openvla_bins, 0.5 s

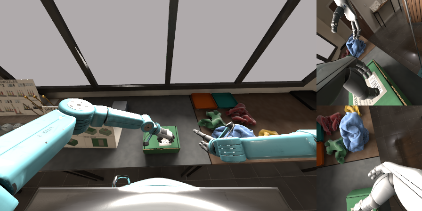R 215 169 552, -40 -20 90, 51 76 39, 83, tips 15 -2 124, 21 95 126, 4 96 125. L 44 225 663, 0 66 75, -100 3 -2, 41, tips 15 -19 125, 21 -75 125, 4 -75 125. Base. Head 0 49. Camera 1600, 0 -66 -75

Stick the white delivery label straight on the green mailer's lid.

128 128 128 128 128 128 219 128 128 128 128 128 128 128 128 128 128 136 134 128 128 128 110 128 128 128 128 128 128 128 128 128 128 128 128 128 128
